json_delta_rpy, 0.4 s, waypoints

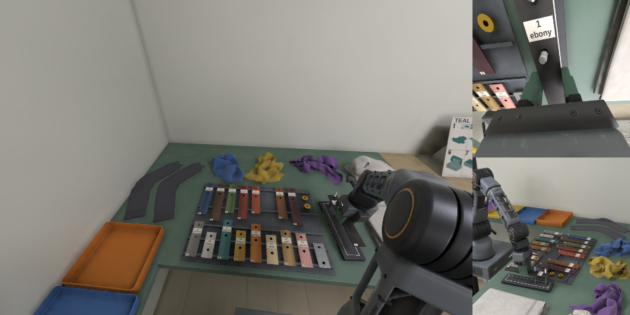R 448 -171 80, 13 1 -99, 10 -100 0, 35. Base. Camera 27 176 628, 80 9 -60, 11 -99 0

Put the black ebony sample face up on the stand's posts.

{"arm": {"position": {"x": 0.5, "y": 0.1, "z": -9.7}, "grip": 0.31}}
